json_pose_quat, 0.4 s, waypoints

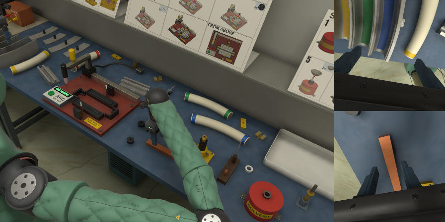R 567 -344 69, 1 -9 -100, 99 10 0, 46. L 507 652 167, 0 0 -100, 0 -100 0, 110. Camera -112 -808 992, 62 40 -68, 60 -79 8
{"right": {"position": [0.567, -0.344, 0.069], "rotation": [0.035, 0.670, 0.741, -0.031], "gripper": 0.046}, "left": {"position": [0.507, 0.652, 0.167], "rotation": [0.001, 1.000, 0.000, -0.001], "gripper": 0.110}}

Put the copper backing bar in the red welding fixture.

{"right": {"position": [0.574, -0.403, 0.044], "rotation": [0.094, 0.665, 0.736, -0.086]}, "left": {"rotation": [0.000, 1.000, 0.000, -0.001]}}
